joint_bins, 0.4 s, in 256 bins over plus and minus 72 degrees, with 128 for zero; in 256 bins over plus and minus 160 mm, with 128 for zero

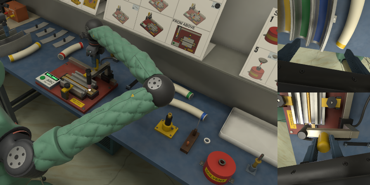R joints 123 35 -100 113 -62 88 -33, 632 -39 203, 0 0 -100, 95 31 0, 28. L joints -54 86 81 114 99 -116 22, 507 652 167, 0 0 -100, 0 -100 0, 110. Torso joints 472. Camera -112 -808 992, 62 40 -68, 60 -79 8

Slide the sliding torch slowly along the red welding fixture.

128 128 128 128 128 128 128 50 128 128 128 128 128 128 128 255 128
